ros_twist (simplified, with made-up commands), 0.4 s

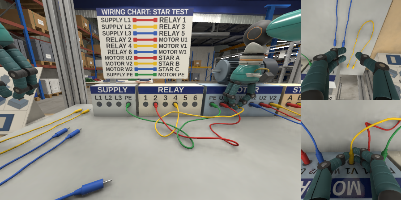R 594 -332 61, 11 0 -99, -3 100 -1, 5, tips 0 -11 145, 12 11 147, -12 12 146. L 437 306 143, 22 -1 -98, -1 100 -1, 22, tips 0 20 145, 12 -19 147, -12 -19 146. Base. Head 0 15. Camera 199 0 184, 97 0 -26, 0 -100 0

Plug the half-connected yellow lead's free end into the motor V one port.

right_twist: {linear: {x: -0.001, y: 0.000, z: 0.000}, angular: {x: 0.00, y: 0.00, z: 0.00}}
right_gripper: {position: 0.022}
right_thumb: {thumb_x: 0.000, thumb_y: -0.072, thumb_z: 0.027}
right_index: {index_x: 0.000, index_y: 0.055, index_z: 0.017}
right_middle: {middle_x: 0.000, middle_y: 0.053, middle_z: 0.017}
left_twist: {linear: {x: 0.000, y: 0.000, z: 0.000}, angular: {x: 0.00, y: 0.00, z: 0.00}}
left_gripper: {position: 0.023}
left_thumb: {thumb_x: 0.000, thumb_y: 0.000, thumb_z: 0.000}
left_index: {index_x: 0.000, index_y: 0.000, index_z: 0.000}
left_middle: {middle_x: 0.000, middle_y: 0.000, middle_z: 0.000}
cmd_vel: {linear: {x: 0.000, y: 0.000}, angular: {z: 0.000}}
head: {pan: 0.00, tilt: 0.00}
